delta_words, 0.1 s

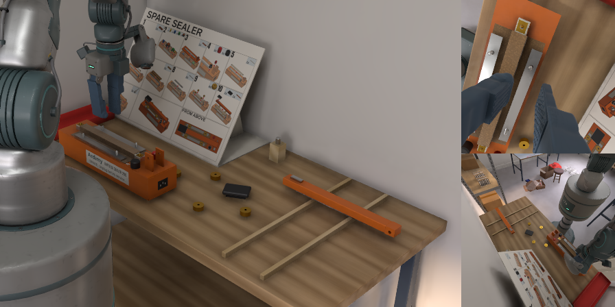R -249 770 1653, 0 100 1, 62 -1 79, 30. Base. Camera 895, 2 47 88, 100 -4 0

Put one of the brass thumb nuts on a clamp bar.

R right 22 near 10 tipaway 1 ccw 9 B500500500
